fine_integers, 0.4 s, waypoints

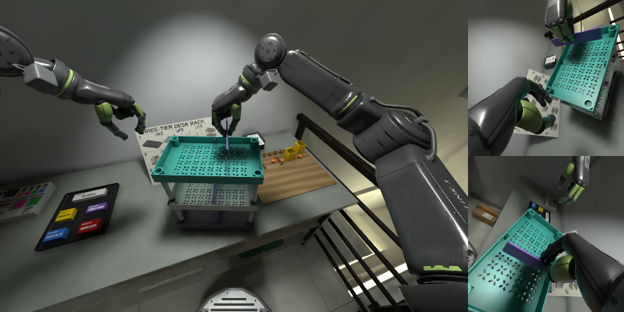R 500 24 422, -1 0 -100, 0 100 0, 0, tips 15 40 124, 24 54 125, 7 55 125, -10 43 56, -22 42 51. L 453 278 453, 0 -1 -100, -77 64 0, 23, tips 15 -28 124, 24 -66 125, 6 -66 125, -10 -40 66, -22 -39 59. Base. Head 0 43. Camera 105 5 690, 73 0 -68, 0 -100 0
49963,2422,42247,-42,-31308,30,0,1489,4006,12446,2422,5395,12542,693,5482,12504,-1001,4303,5591,-2190,4214,5083,45308,27779,45269,13294,-28440,92,2309,1535,-2786,12400,2369,-6589,12513,638,-6600,12542,-969,-4042,6620,-2171,-3930,5930,0,0,0,0,7491

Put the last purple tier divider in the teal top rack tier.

50010,2372,42239,-41,-31294,-45,11,1588,5004,12109,2306,4934,12370,626,4921,12233,-1014,4328,5581,-2120,4132,5148,45351,27724,45269,13266,-28382,52,2367,1536,-2767,12402,2423,-6616,12537,626,-6643,12545,-970,-4045,6634,-2183,-3978,5858,-2564,5575,-143,20,7491
